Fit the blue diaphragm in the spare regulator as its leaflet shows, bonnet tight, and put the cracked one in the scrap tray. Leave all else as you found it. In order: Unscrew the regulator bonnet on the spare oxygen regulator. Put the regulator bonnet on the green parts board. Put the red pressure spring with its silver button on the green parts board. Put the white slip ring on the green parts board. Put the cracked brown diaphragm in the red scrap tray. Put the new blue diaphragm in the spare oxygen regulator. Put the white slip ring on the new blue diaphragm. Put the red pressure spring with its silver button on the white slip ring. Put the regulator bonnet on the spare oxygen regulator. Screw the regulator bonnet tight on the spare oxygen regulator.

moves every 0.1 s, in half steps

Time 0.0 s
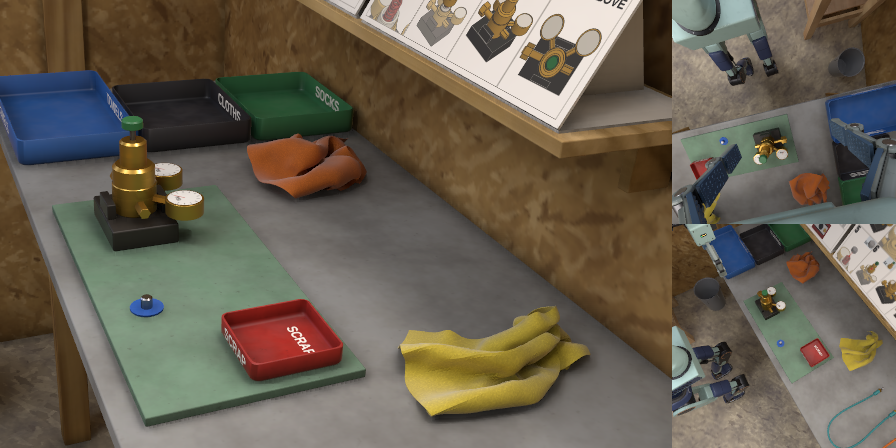C527 R399570545501600500456500590138e346503475

R500500500500500500460
R508504499500526500460
R521512495500566500460
R538522491500590500460
R556532487498598500460
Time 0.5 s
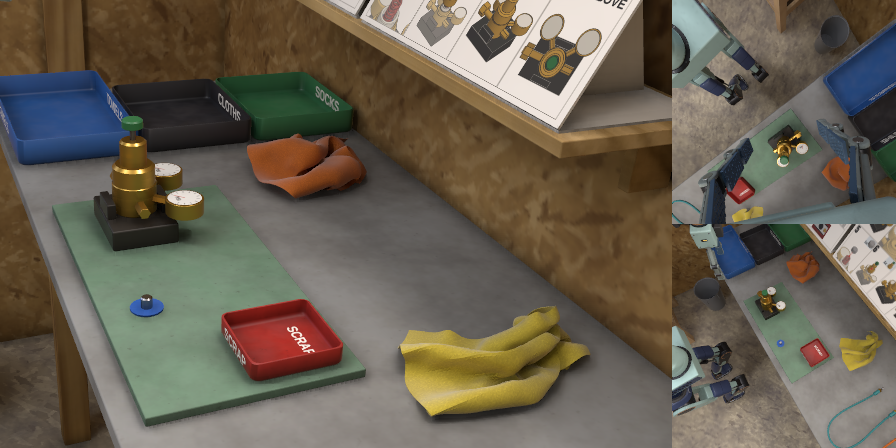C527 R405573543501600500506500600100e348504475

R566538486498596500463
R569540485500598500500
R569540485500598498500
R567540485500598498500
R566542486500598498500
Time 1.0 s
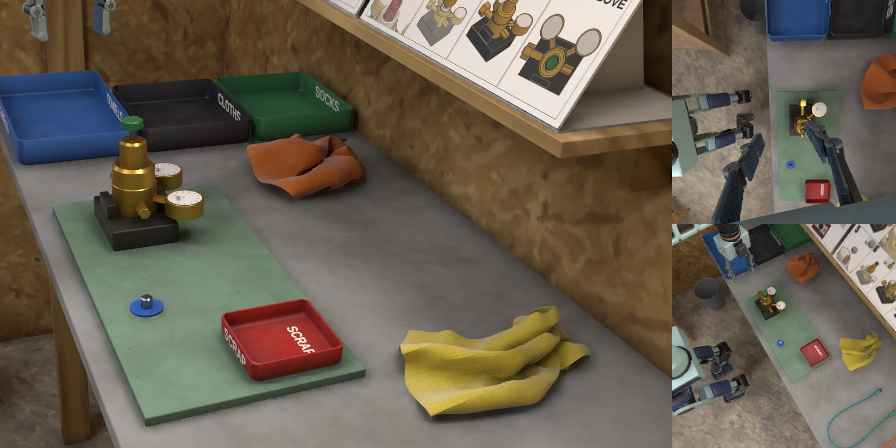C527 R423584539500600499583500555071e359506479

R565544484498596498500
R562548486498598498500
R560552488500598498500
R552554489500598498500
R539556491500598498500e531516512
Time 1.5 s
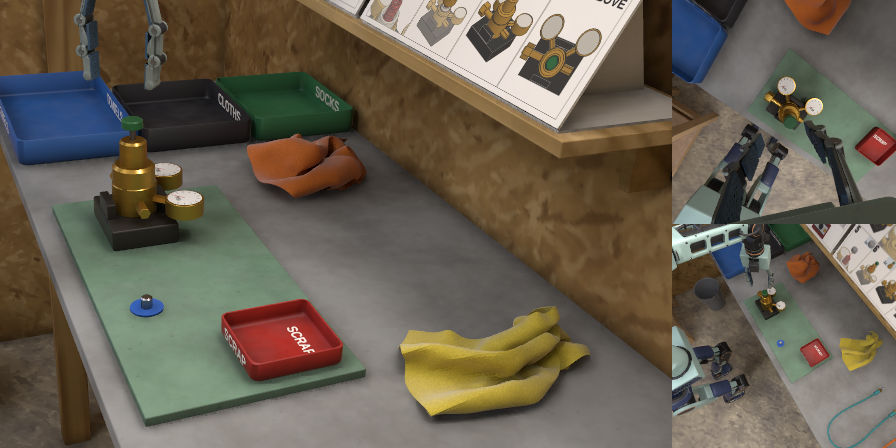C527 R438596536499600499597501476071e370511484

R523546495498580500500
R509526495498550500500
R500510500500524500500
hold
hold
hold
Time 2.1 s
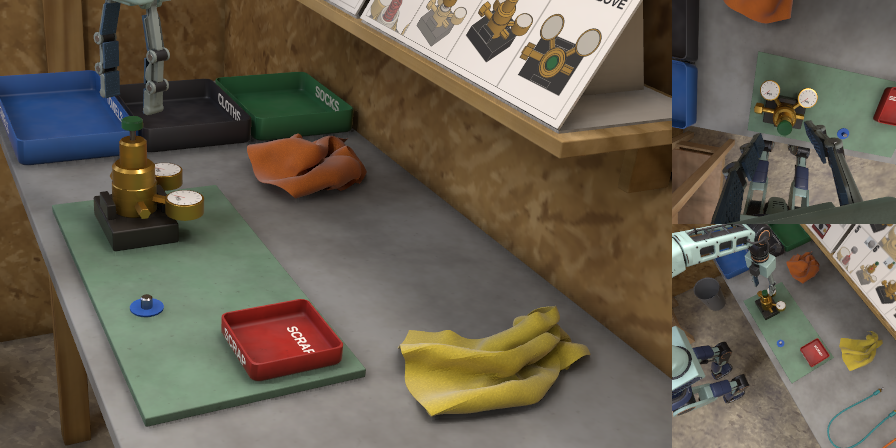C527 R441603535498600499578501438071e373513486

hold
R500518500
R502540498500498498500
R502564498500496498500
R500580500500496498500
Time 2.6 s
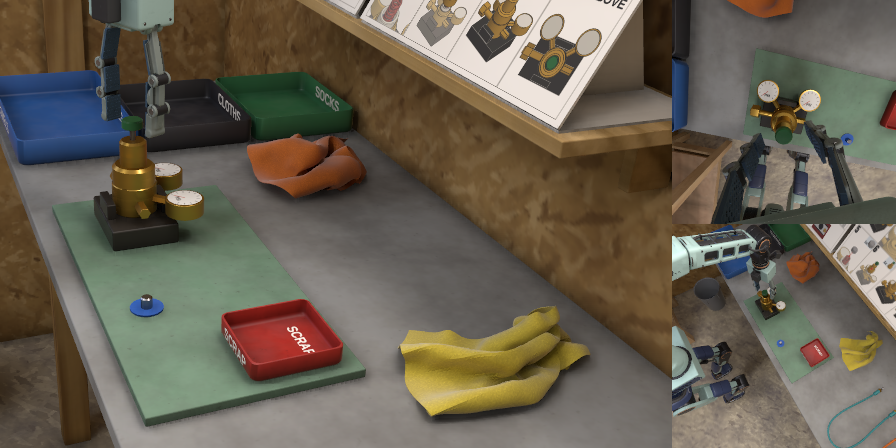C527 R441611535499600499579500439071e375514486

R500586500500496498500
R500578500502496498500
R498556500
R498532500
R498514500
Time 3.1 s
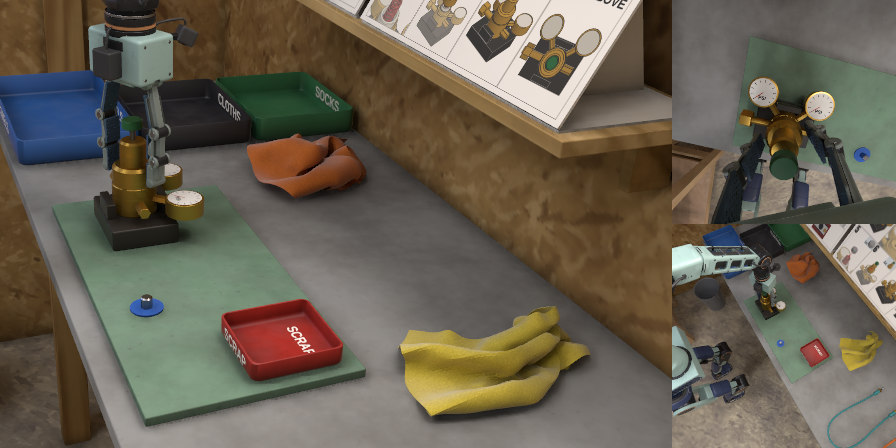C527 R441629535500600500581500441071e379517489

hold
hold
R500498500500500500473
hold
hold
hold
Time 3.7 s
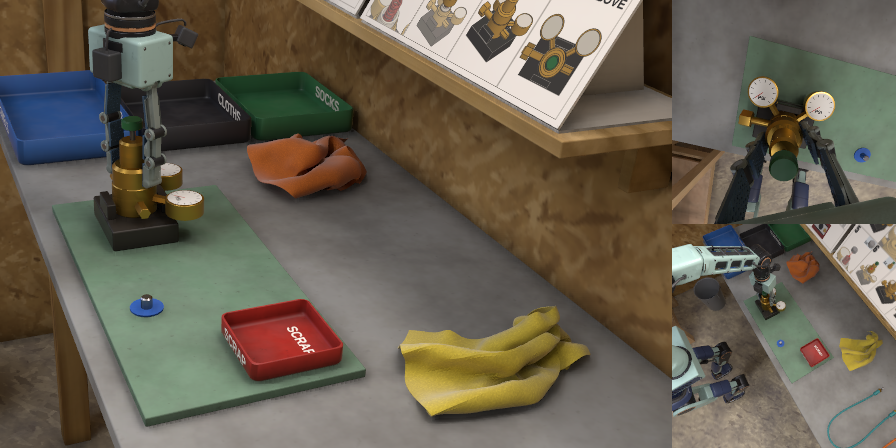C527 R441629535500600500581500441056e379517489

hold
hold
hold
hold
R500500500500476500500
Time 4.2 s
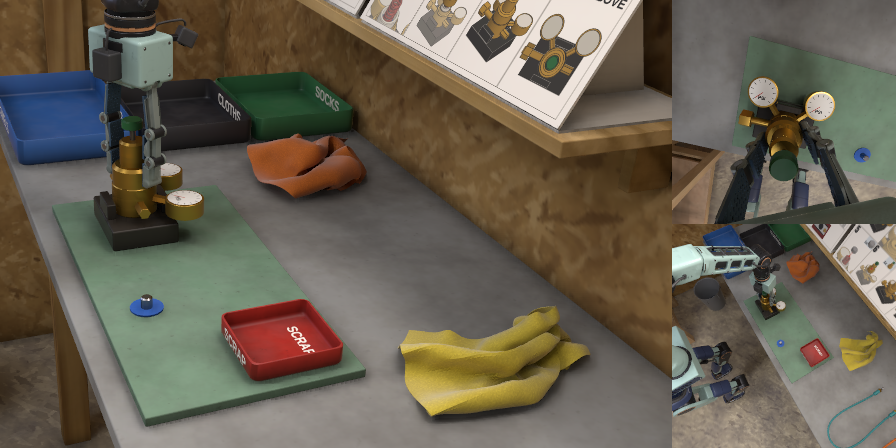C527 R441629535500600500582500442056e379517489

R500500500500450500500
R500500500500422500500e514502482
R500500500500398500500
R500500500502390500500
R500500500502392500500
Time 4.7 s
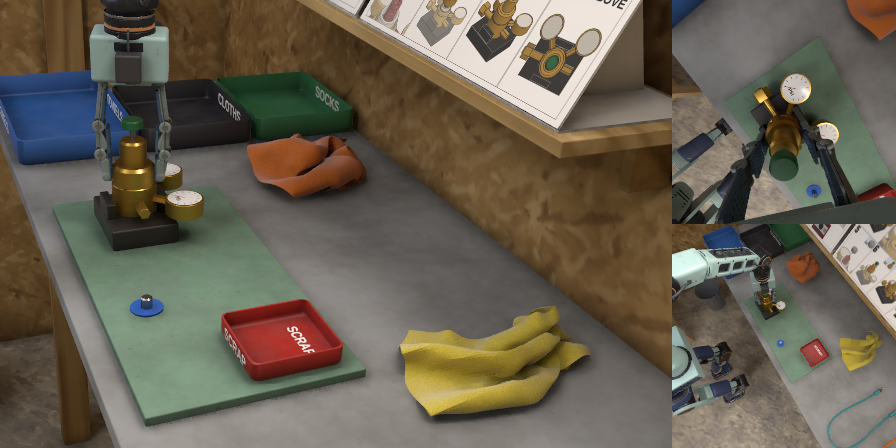C527 R441629535501600500598500522056e382518485

R500500500502390502500
R500500500502390502500e520508474
R500500500502392502500
R500500500502390502500
R500500500500392502500
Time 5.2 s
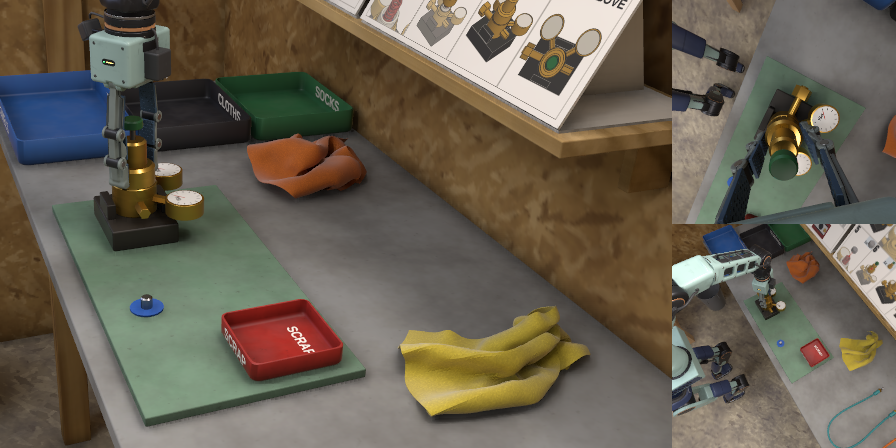C527 R441629535500600500531500595056e387519479

R500500500500390500500e522512473
R500500500502390500500
R500500500502392502500
R500500500502390502500
R500500500502390502500
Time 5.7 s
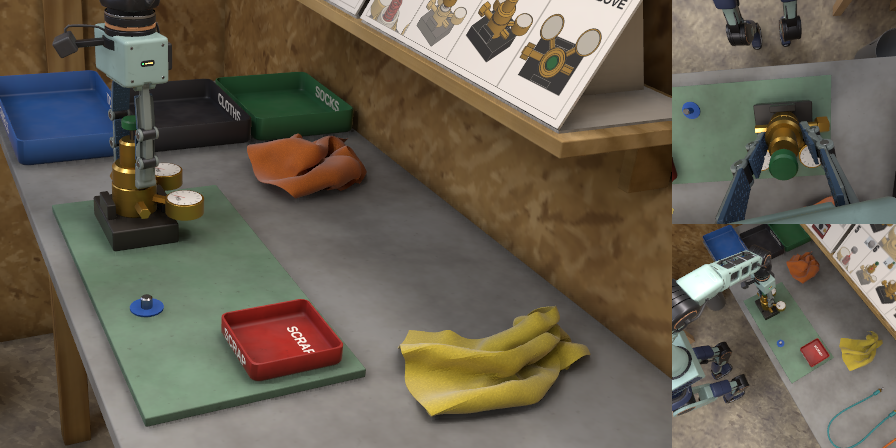C527 R441629535500600500434501575056e392523472

R500498500502390502500e526520469
R500498500502390502500
R500498500502390502500
R500498500502392502500e526526469
R500498500502390502500
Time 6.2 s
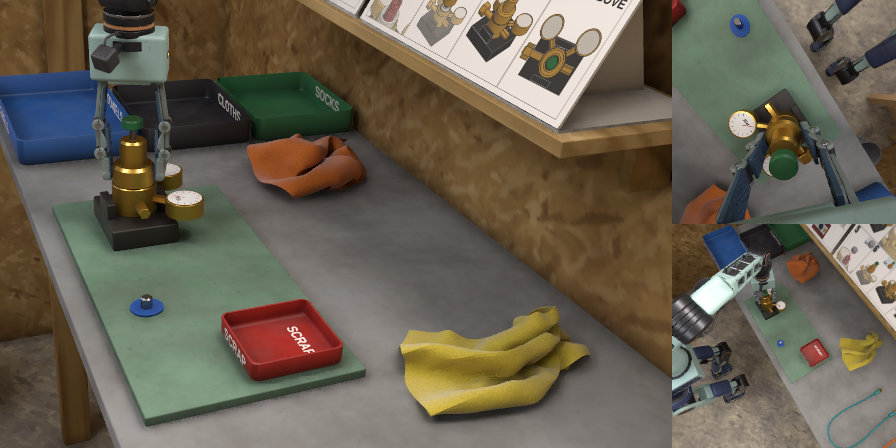C527 R441629535501600499402501481056e398528465

R500498500502390502500
R500498500502392502500
R502498500501392504500e530534474
R502498500500392502500
R502498500500392502500e529538480
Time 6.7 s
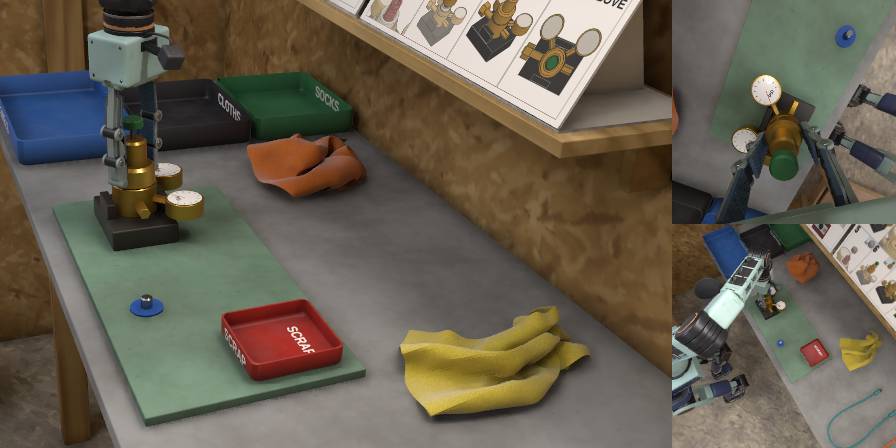C527 R441629535501600500467500406056e405535458

R502498500500390502500
R502498500500392502500
R502498500500392500500e522536487
R502498500500390500500
R502498500500392500500
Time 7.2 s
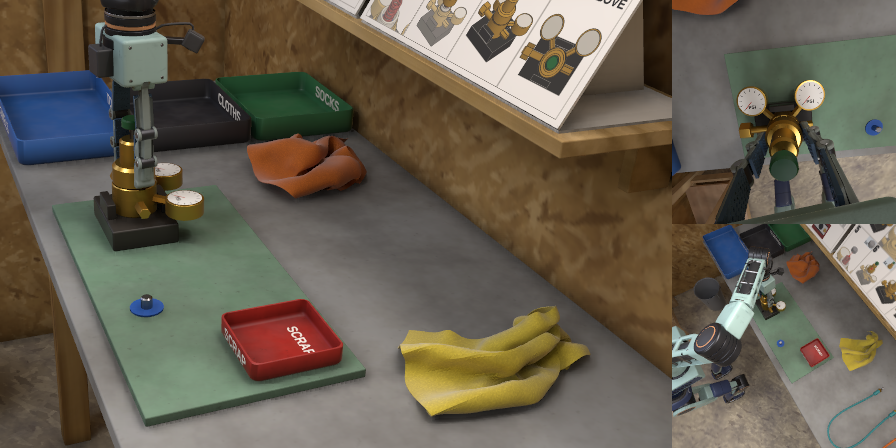C527 R441629535500600500564500423056e411545454

R502498500502398500500e518532488
R502498500502436500500
R502498502502478500500
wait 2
R500500500500500500500
hold
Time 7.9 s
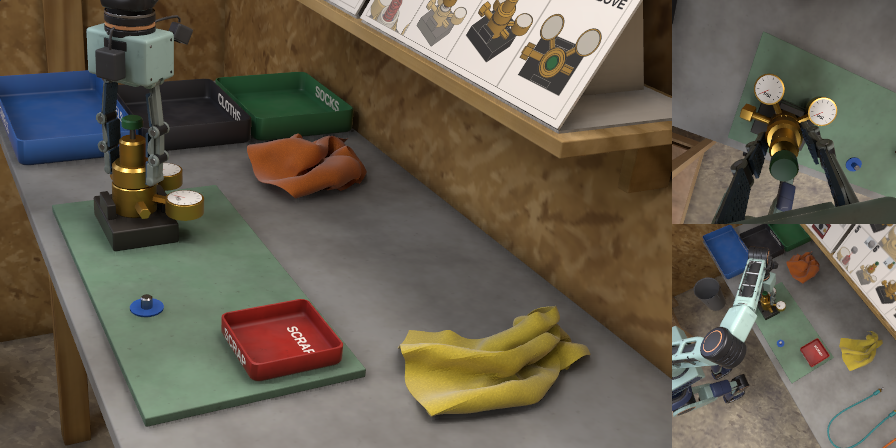C527 R441629535500600499589500454056e413550452

hold
hold
R500500500500500500500
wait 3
R500500500500500500515
R500500500500500500511
hold
hold
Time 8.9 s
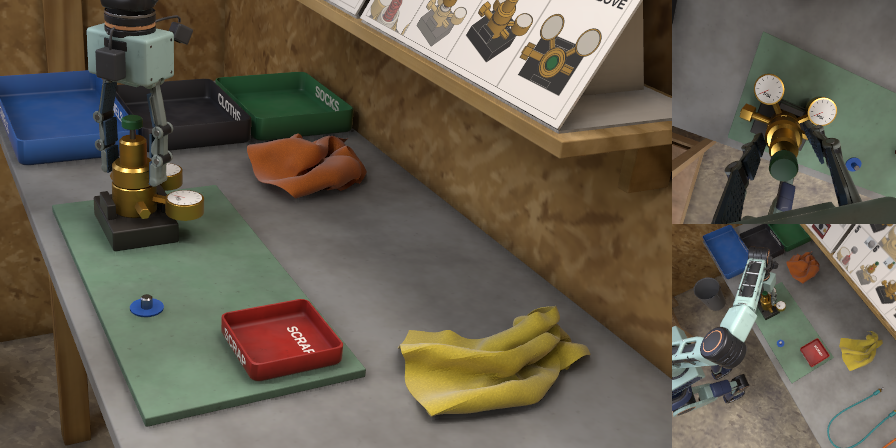C527 R441629535500600499589500454067e413550452

hold
R500500500500516500500
R500498500502540500500
R500498502500566500500
R500500500500590500500e487474510
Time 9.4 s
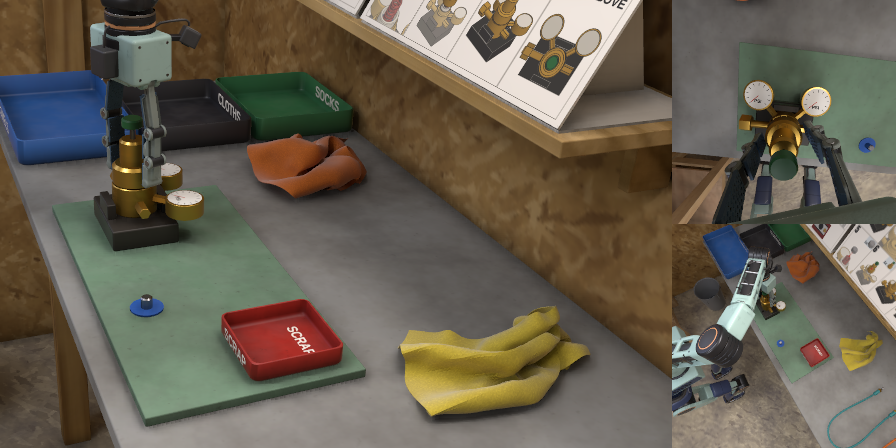C527 R441629535500600500572500431067e412547453

R500500502500606500500
R500500498500608500500
R500498500498610500500e480468516
R500500500498608500500
R500500500500610500500
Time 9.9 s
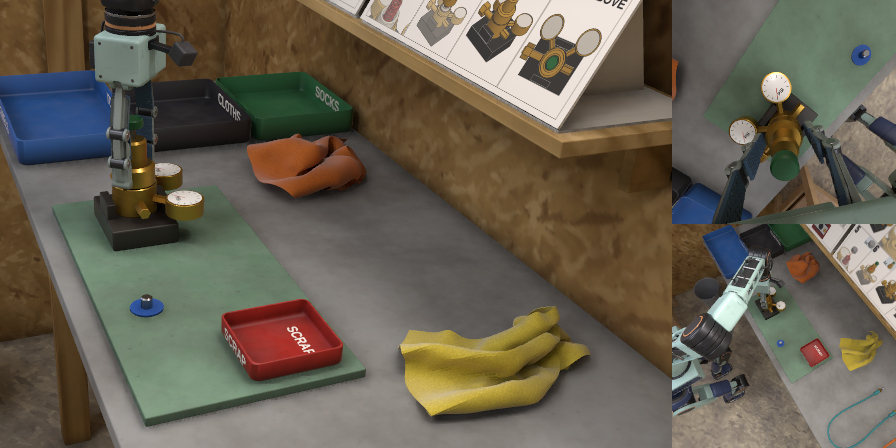C527 R441629535500600500468500405067e407538457

R500500500500610500500
R500500500500608500500e479474519
R500500500498608500500
R500498500498606500500
R500498502500610500500
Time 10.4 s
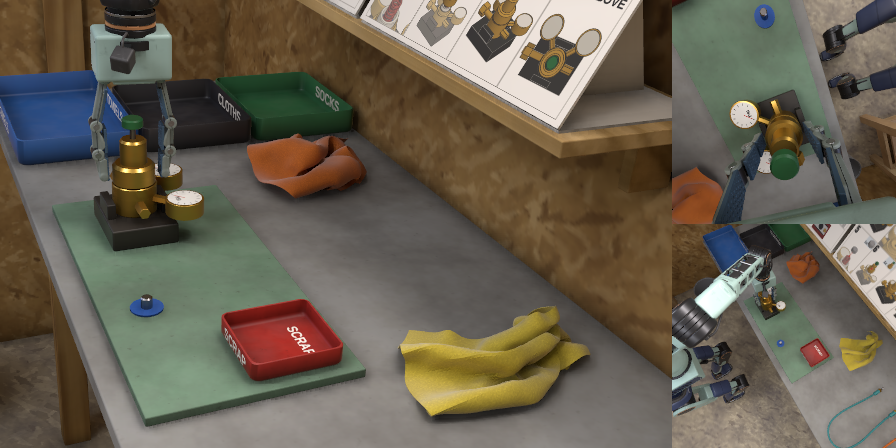C527 R441629535500600500405500468067e400530464

R500500500500610500500e477478521
R500500498500610500500
R500500500498610500500
R500500500498608500500
R500500500500608500500e481484522
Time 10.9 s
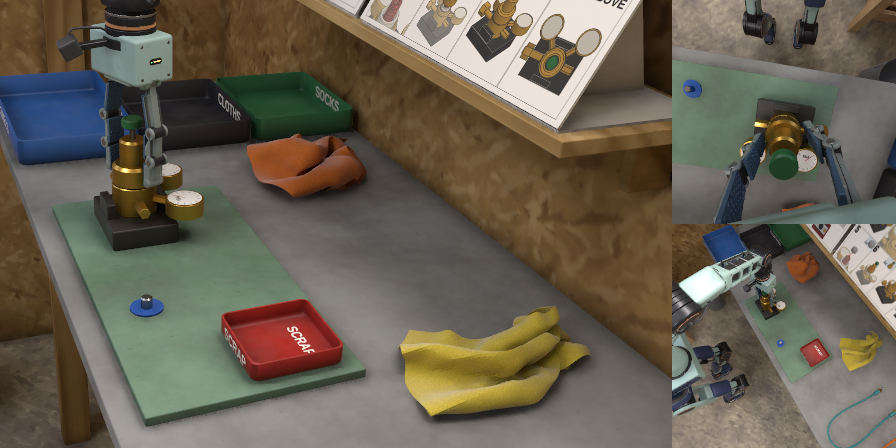C527 R441629535500600500425500566067e393523471

R500500500500608500500
R500500498498608500500
R500500502498608500500
R500500500500610500500e483490520
R500500498500608500500
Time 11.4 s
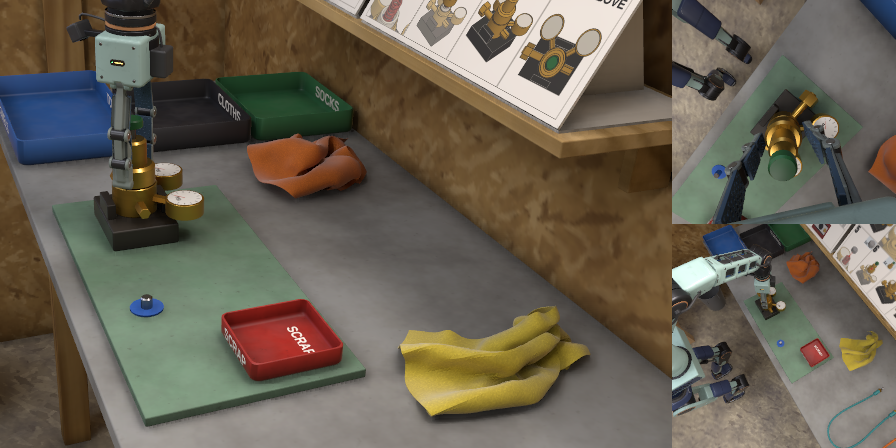C527 R441629535500600500528500596067e388520477

R500500498498608500500
R500500502498608500500
R500500500498608498500e486494518
R500500500498608498500
R500500500500610500500
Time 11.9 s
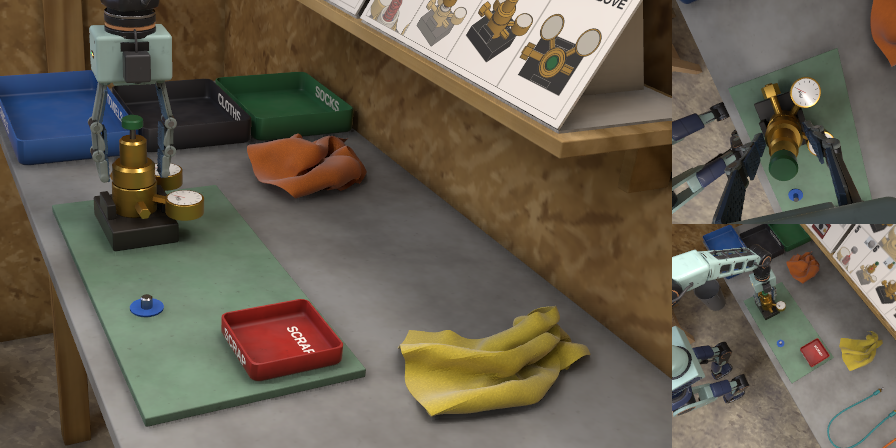C527 R441629535500600500594500535067e384518483

R500500500500610500500
R500500498498610500500
R500500500498608500500
R500500502498580500500
R500500500500534498500
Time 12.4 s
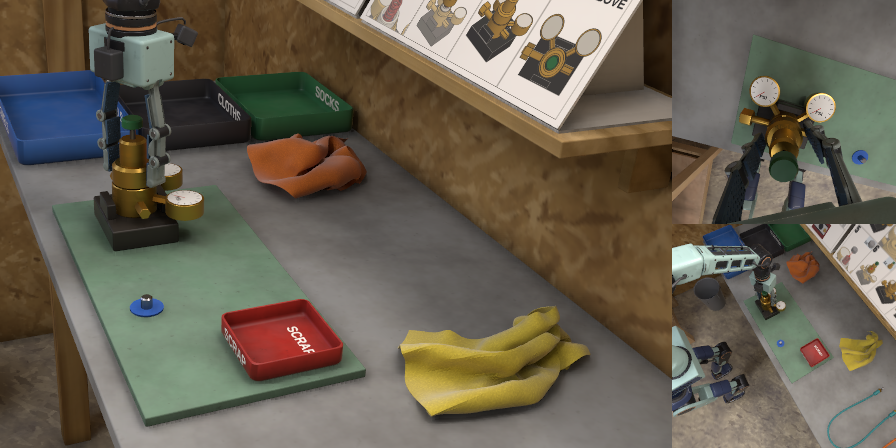C527 R441629535500600500581500442067e380517489

R500500500500508498500
R500500498500500500477
R500500500
hold
hold
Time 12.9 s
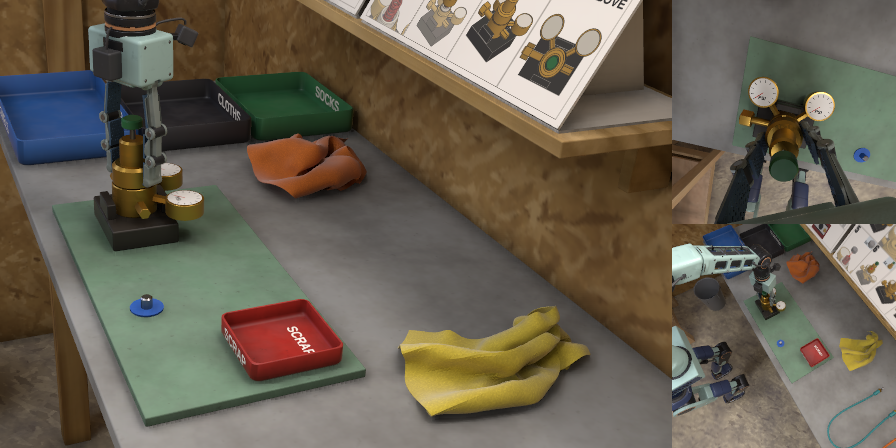C527 R441629535500600500581500441056e379517489

hold
hold
hold
hold
R500500500500476500500e507502491
R500500500500450500500
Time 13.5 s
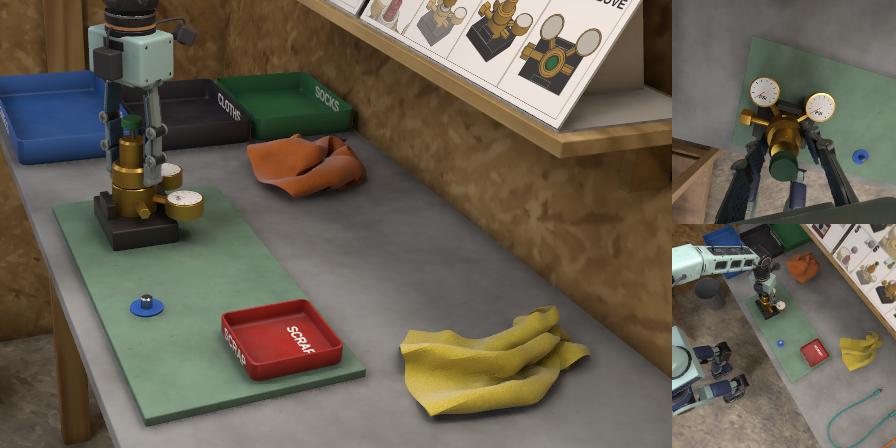C527 R441629535500600500585500447056e380517488

R500500500500424500500
R500500500500402500500
R500500500502392500500
R500500500502392500500e518504474
R500500500502392500500
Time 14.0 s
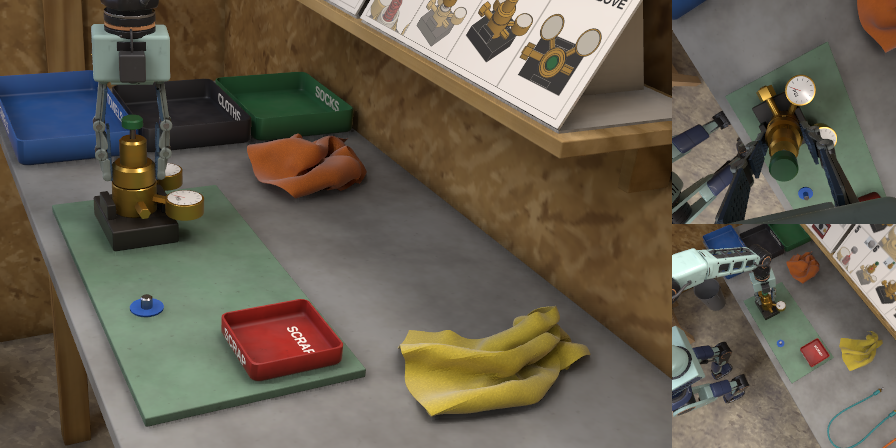C527 R441629535500600500594500533056e383518484

R500500500502392502500
R500500500502392500500
R500500500500392500500
R500500500502392500500e521512475
R500500500502392502500
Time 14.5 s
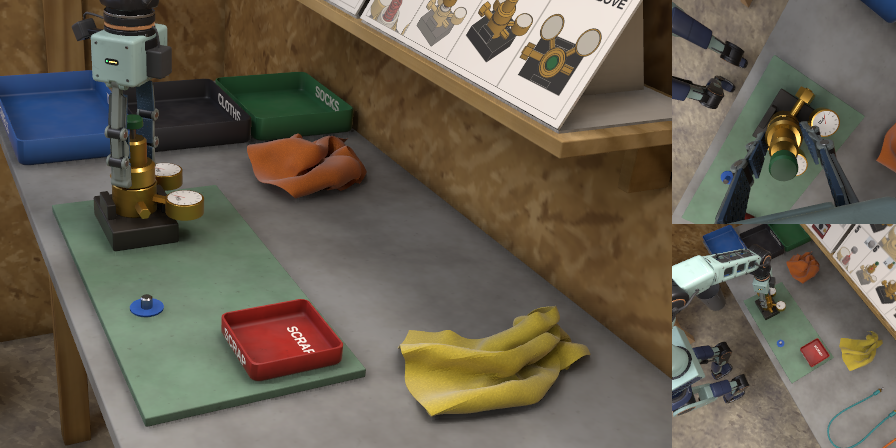C527 R441629535501600500531500595056e388520478

R500500500502390502500
R500500500502392500500
R500500500502390500500e524514471
R500500500502392500500
R500500500502392502500
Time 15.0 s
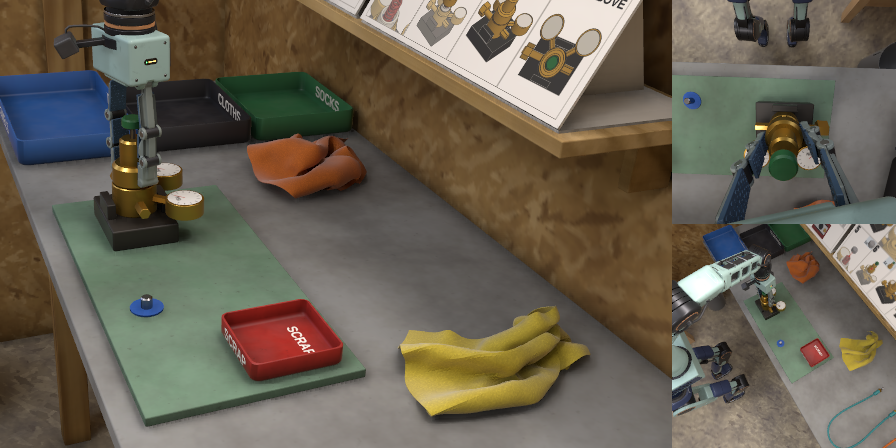C527 R441629535501600499426501568056e393523471

R500500500502390502500
R500500500502392502500e528526469
R500500500502392502500
R500500500501392504500
R500500500501392504500
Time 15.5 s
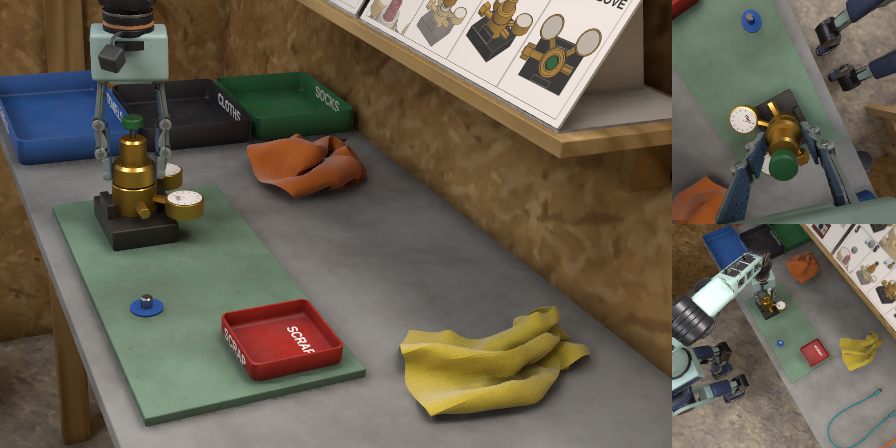C527 R441629535501600500402501481056e399529464

R500500500501392504500e530534474
R500500500500392502500
R500500500500392502500
R500500500500390502500e531538480
R500500500500390502500
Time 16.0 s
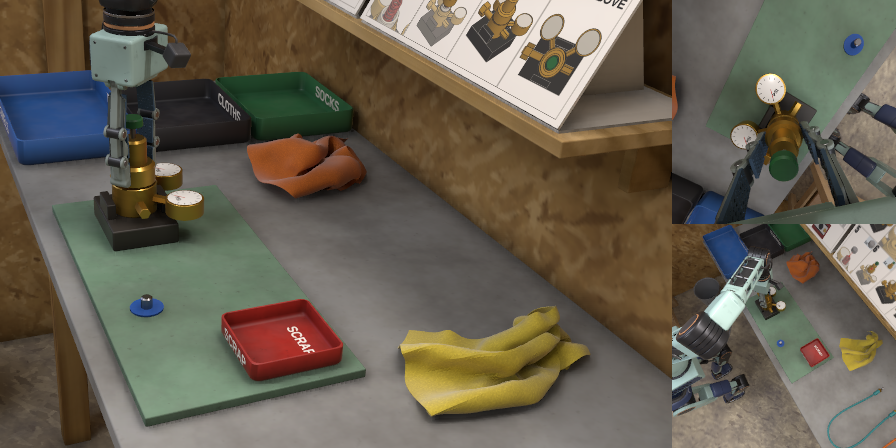C527 R441629535501600500466501406056e406537457

R500500500500392502500
R500500500500392500500e522538487
R500500500500390500500
R500500500500390500500
R500500500500398500500e518532488
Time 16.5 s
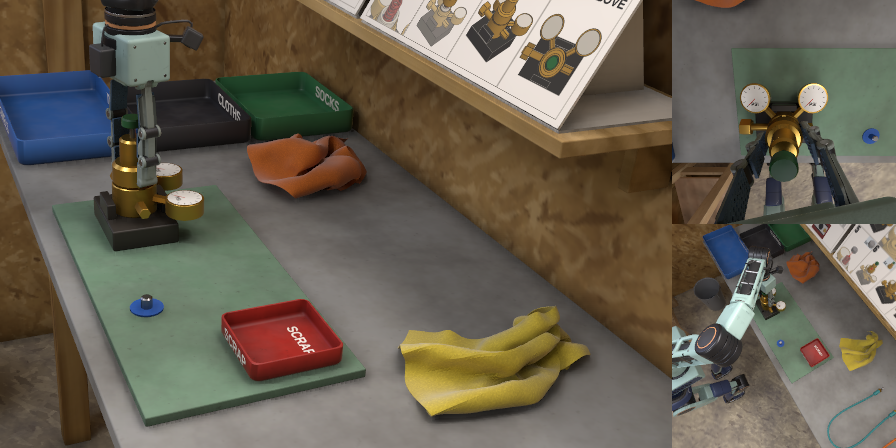C527 R441629535500600500572500430056e412547453

R500500500500438500500
R500500500500478500500
hold
hold
R500500500500500500514
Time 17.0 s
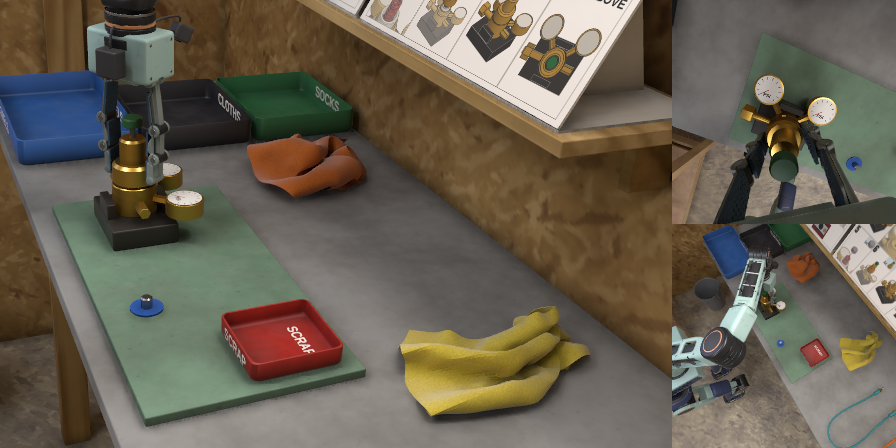C527 R441629535500600499588500453056e413550452

R500500500500500500511
hold
hold
R500500500502504500500
R500500500500524500500
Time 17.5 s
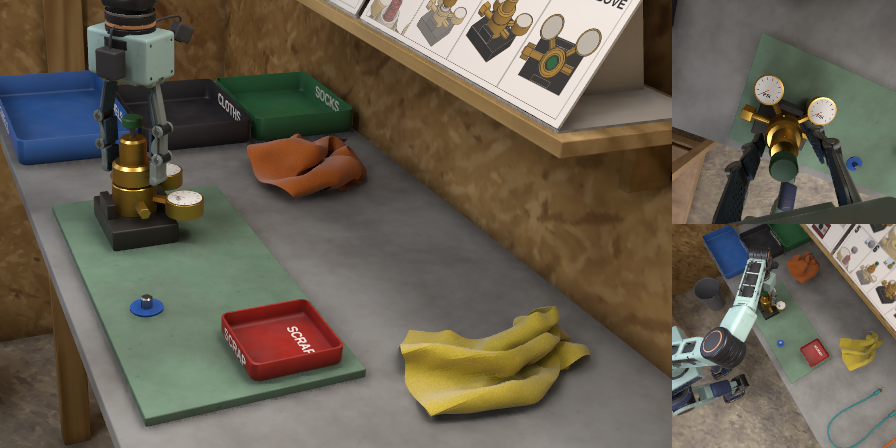C527 R441629535500600500588500452067e413550452

R500500500500548500500
R500500502500574500500
R500500500500596500500e485472510
R500500500498608500500
R500500500498608500500
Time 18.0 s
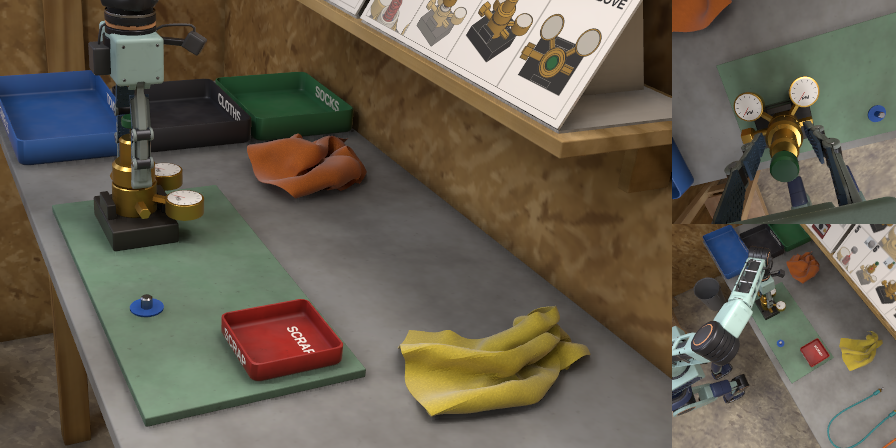C527 R441629535500600500532500405067e410543455

R500498500500610500500e480468514
R500500500500608500500
R500500500498608500500
R500500500498608500500e477470519
R500500500500608500500
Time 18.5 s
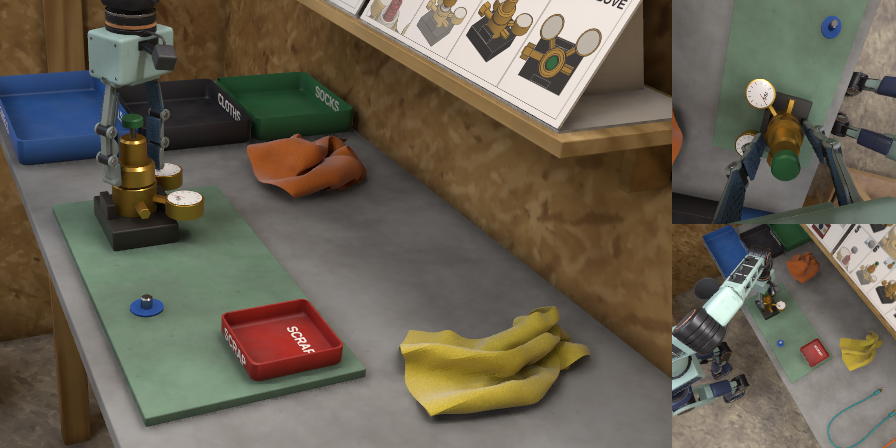C527 R441629535500600500434500425067e404534460

R500500498500608500500
R500498500498610500500
R500498500498608500500e477478523
R500500500500610500500
R500500500500610500500
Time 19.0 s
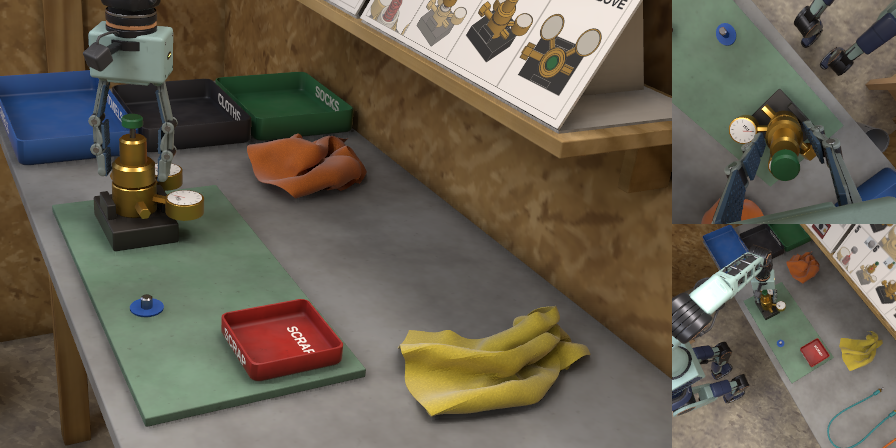C527 R441629535500600500402500517067e397527467

R498500502498610500500
R500500500498608500500e481484524
R500500500500610500500
R500500500500608500500
R500498500498608500500
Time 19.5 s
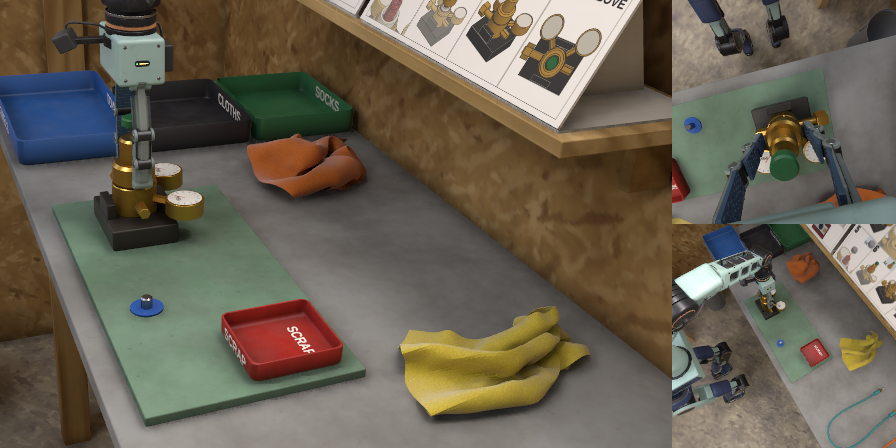C527 R441629535500600500466499594067e391522474

R500498500498608500500e483490522
R500500500498610500500
R500502498498608500500
R500500500498608498500
R500500500500608498500
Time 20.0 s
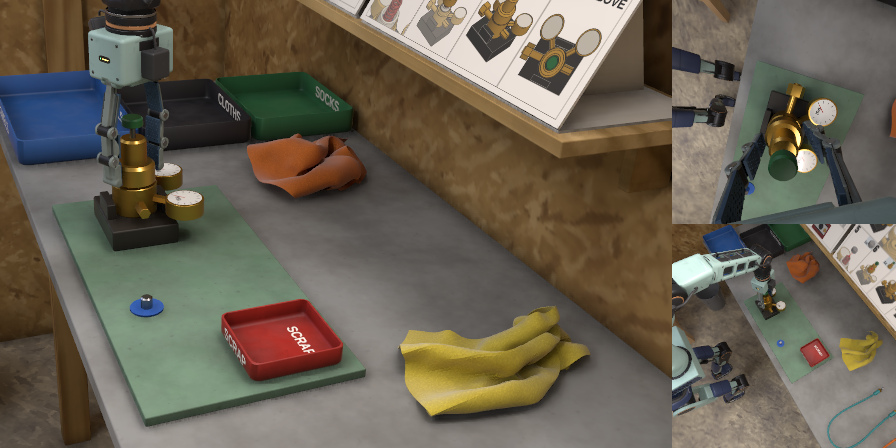C527 R441629535500600500555500584067e385519481

R500500500500606500500e486494516
R500498500498610500500
R500500500498610500500
R500500500498606500500
R500500498500608500500e488496515
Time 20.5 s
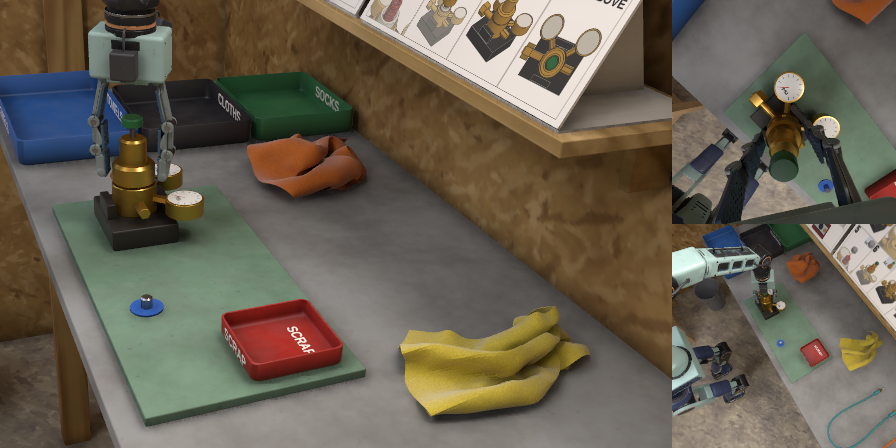C527 R441629535500600500599500486067e381518487

R500500500500602498500
R500500500498562500500
R500500502498520500500
hold
R500500500500500500477
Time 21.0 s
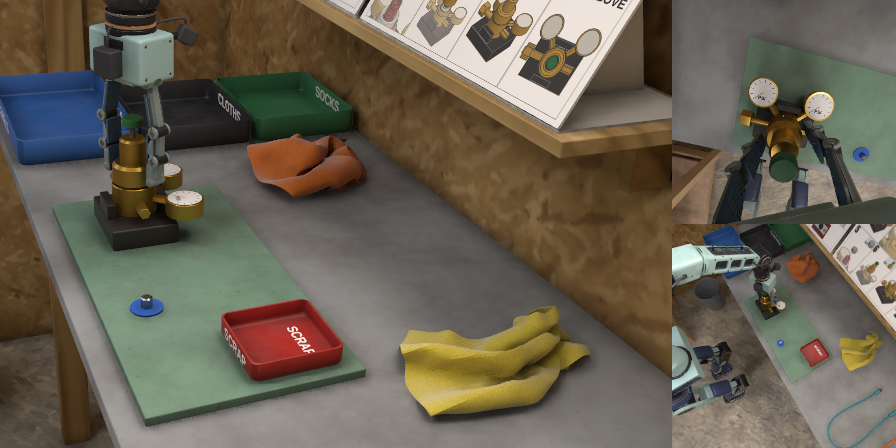C527 R441629535500600500581500441067e380517489

hold
R500500500
hold
hold
hold
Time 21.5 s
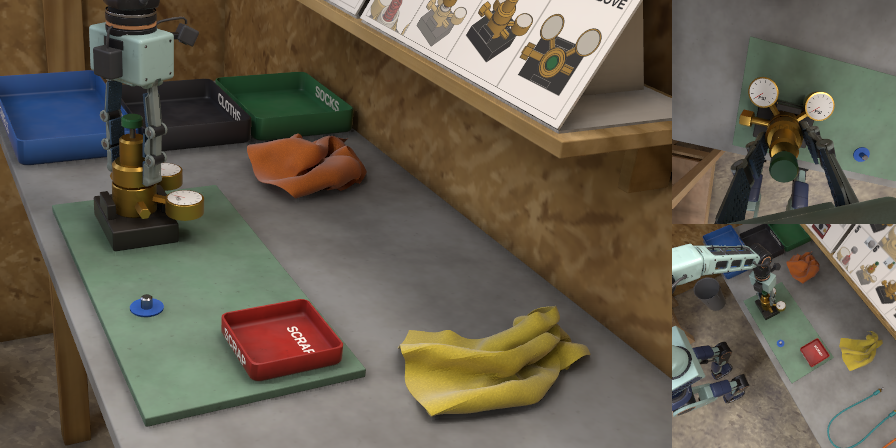C527 R441628535500600500581500441055e380517489

hold
hold
R500500500500476500500
R500500500500450500500
R500500500502422500500
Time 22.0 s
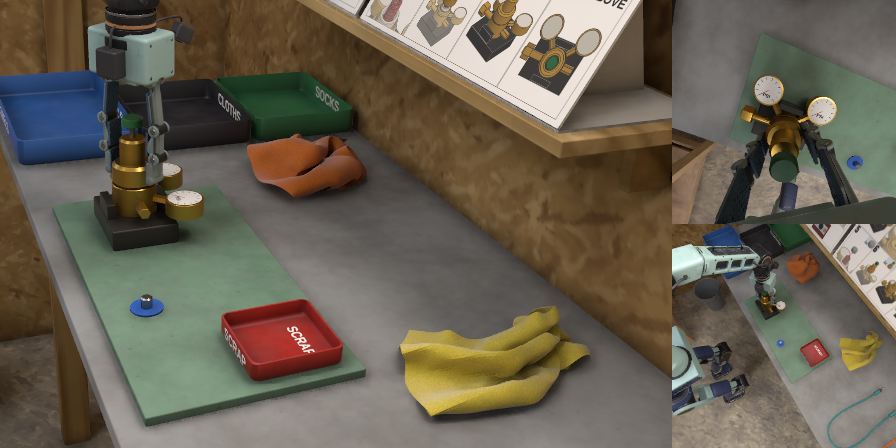C527 R441628535500600500590500456055e380517488

R500500500502402500500e513502476
R500500500502392500500
R500500500502392500500
R500500500502392500500
R500500500502392502500
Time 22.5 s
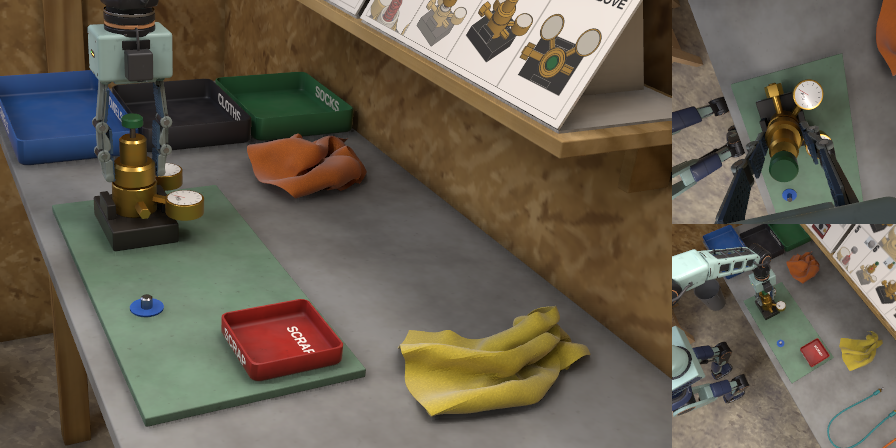C527 R441628535501600500591500542055e384518483

R500500500502392502500e522508473
R500500500502392502500
R500500500502388502500
R500500500502390502500
R500500500502392502500e522514473
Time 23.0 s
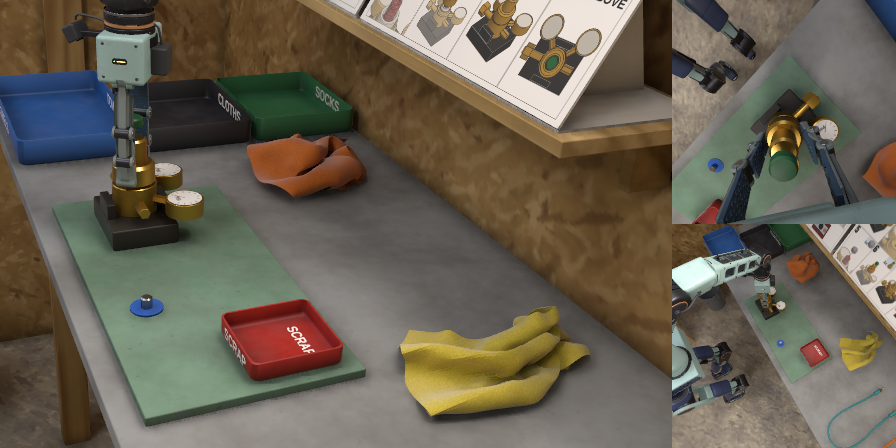C527 R441628535500600500500500600055e388520477

R500500500502392502500
R500500500502392502500
R500500500502390502500e526518469
R500500500502392502500
R500500500502392502500
